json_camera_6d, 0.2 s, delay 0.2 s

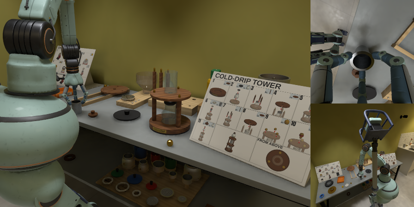R -405 -13 1230, 0 94 34, 64 -26 72, 53, tips 0 -35 146, 30 17 146, -30 17 146. Base. Camera 473, 0 -94 -34
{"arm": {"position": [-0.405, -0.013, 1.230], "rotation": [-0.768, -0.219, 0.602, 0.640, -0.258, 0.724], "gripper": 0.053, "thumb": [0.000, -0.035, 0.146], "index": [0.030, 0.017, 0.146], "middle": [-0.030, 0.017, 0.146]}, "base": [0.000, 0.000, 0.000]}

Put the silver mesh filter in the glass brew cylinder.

{"arm": {"position": [-0.404, -0.039, 1.221], "rotation": [-0.768, -0.218, 0.602, 0.640, -0.258, 0.724], "gripper": 0.038, "thumb": [0.000, -0.026, 0.143], "index": [0.019, 0.011, 0.142], "middle": [-0.019, 0.011, 0.142]}, "base": [0.000, 0.000, 0.000]}
